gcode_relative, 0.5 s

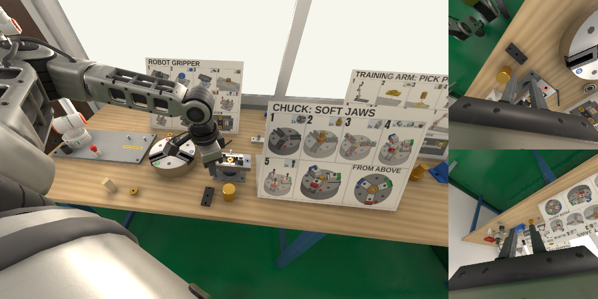R 280 -410 331, 57 0 -82, 0 100 0, 26. L 360 221 114, 5 -4 -100, 65 76 1, 26. Base. Head 29 46. Camera 111 39 501, 61 34 -72, 48 -88 0

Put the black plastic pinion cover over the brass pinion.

T2 G91 G1 X-33.7 Y-3.0 Z-63.3 A2.1 B2.7 C-29.4 S26.2
